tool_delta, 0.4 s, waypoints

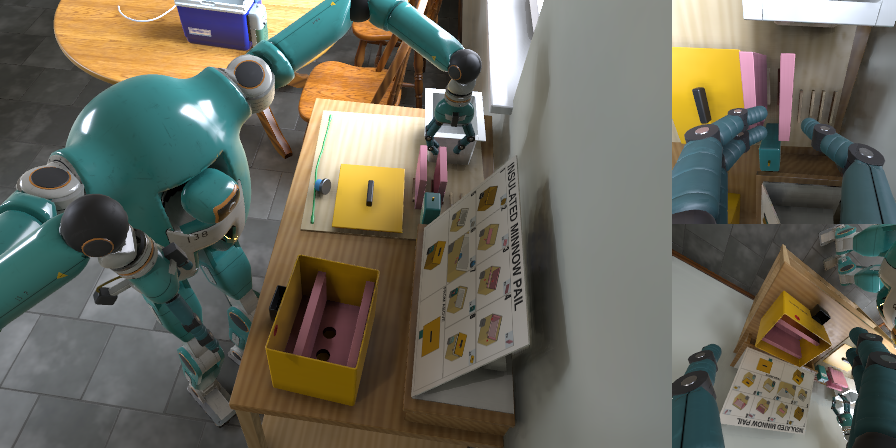R -209 719 441, 28 95 14, -46 0 89, 126, tips 0 -75 146, 12 74 147, -12 74 147. L 277 943 1027, -1 100 0, 99 1 -12, 34, tips 0 26 146, 12 -25 147, -12 -25 147. Base. Camera 1942, 0 77 64, 100 0 0

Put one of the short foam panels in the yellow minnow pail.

R500500500 L507500563499500499499t500500500i500500500m500500500 B500500500
